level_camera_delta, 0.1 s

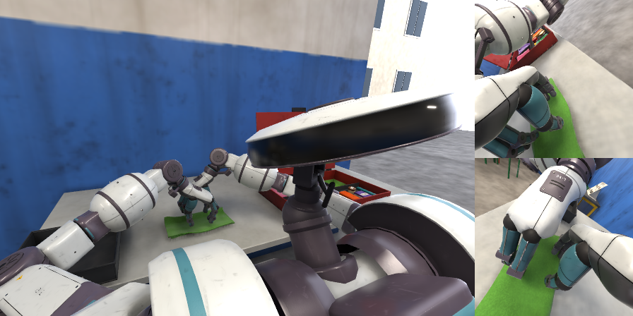R -165 496 876, 0 100 -4, -91 -1 -41, 57, tips 21 19 153, 30 97 154, 6 96 154. L -133 495 800, -2 100 7, -91 1 -41, 56, tips 21 -19 153, 30 -96 154, 6 -96 154. Base. Camera 1361, 1 28 96, 100 -2 0

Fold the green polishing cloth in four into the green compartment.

R499515500500500500499t500500501i500500500m500501500 L500515500501500500501t500500500i500500500m500499500
